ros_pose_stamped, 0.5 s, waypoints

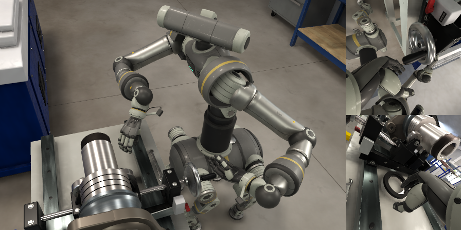R 525 186 123, 13 16 -98, 63 75 21, 42, tips 13 12 105, 18 66 106, 3 66 105, -10 68 102, -23 69 92. L 293 407 225, 45 -77 45, 0 50 87, 49, tips 12 -9 105, 18 -71 105, 3 -70 105, -11 -69 102, -23 -72 92. Camera 679 948 1006, -28 -68 -68, -94 33 6
right_pose: {position: {x: 0.5247, y: 0.1859, z: 0.1230}, orientation: {x: 0.341, y: 0.934, z: 0.099, w: 0.036}}
right_gripper: {position: 0.0416}
right_thumb: {thumb_x: 0.0128, thumb_y: 0.0122, thumb_z: 0.1047}
right_index: {index_x: 0.0176, index_y: 0.0664, index_z: 0.1057}
right_middle: {middle_x: 0.0030, middle_y: 0.0663, middle_z: 0.1055}
right_ring: {ring_x: -0.0102, ring_y: 0.0677, ring_z: 0.1022}
right_little: {little_x: -0.0231, little_y: 0.0686, little_z: 0.0915}
left_pose: {position: {x: 0.2928, y: 0.4073, z: 0.2245}, orientation: {x: 0.486, y: 0.202, z: 0.116, w: 0.843}}
left_gripper: {position: 0.0492}
left_thumb: {thumb_x: 0.0125, thumb_y: -0.0091, thumb_z: 0.1049}
left_index: {index_x: 0.0177, index_y: -0.0715, index_z: 0.1050}
left_middle: {middle_x: 0.0031, middle_y: -0.0701, middle_z: 0.1051}
left_ring: {ring_x: -0.0107, ring_y: -0.0693, ring_z: 0.1021}
left_little: {little_x: -0.0235, little_y: -0.0720, little_z: 0.0920}

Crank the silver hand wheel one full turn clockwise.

right_pose: {position: {x: 0.5246, y: 0.1858, z: 0.1236}, orientation: {x: 0.341, y: 0.934, z: 0.099, w: 0.036}}
right_gripper: {position: 0.0419}
right_thumb: {thumb_x: 0.0131, thumb_y: 0.0124, thumb_z: 0.1047}
right_index: {index_x: 0.0176, index_y: 0.0660, index_z: 0.1054}
right_middle: {middle_x: 0.0031, middle_y: 0.0664, middle_z: 0.1054}
right_ring: {ring_x: -0.0103, ring_y: 0.0675, ring_z: 0.1022}
right_little: {little_x: -0.0228, little_y: 0.0684, little_z: 0.0913}
left_pose: {position: {x: 0.2446, y: 0.4479, z: 0.2482}, orientation: {x: 0.486, y: 0.202, z: 0.116, w: 0.842}}
left_gripper: {position: 0.0504}
left_thumb: {thumb_x: 0.0126, thumb_y: -0.0082, thumb_z: 0.1049}
left_index: {index_x: 0.0176, index_y: -0.0705, index_z: 0.1055}
left_middle: {middle_x: 0.0032, middle_y: -0.0703, middle_z: 0.1049}
left_ring: {ring_x: -0.0109, ring_y: -0.0714, ring_z: 0.1018}
left_little: {little_x: -0.0229, little_y: -0.0723, little_z: 0.0921}
